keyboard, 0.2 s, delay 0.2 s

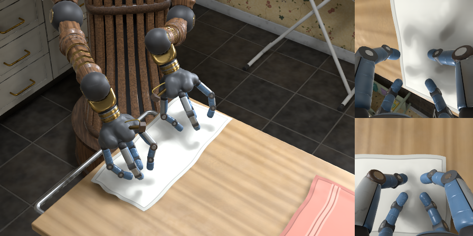R -82 1264 1200, 43 85 -31, -90 37 -22, 45, tips 0 -32 179, 32 0 179, 0 32 179, -33 0 179. L 86 1263 1425, 43 85 -32, -90 37 -22, 85, tips 0 52 179, 52 0 179, 0 -52 179, -52 0 179. Camera 2167, 2 66 75, 100 -2 0

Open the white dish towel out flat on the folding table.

R> f5 L> f3
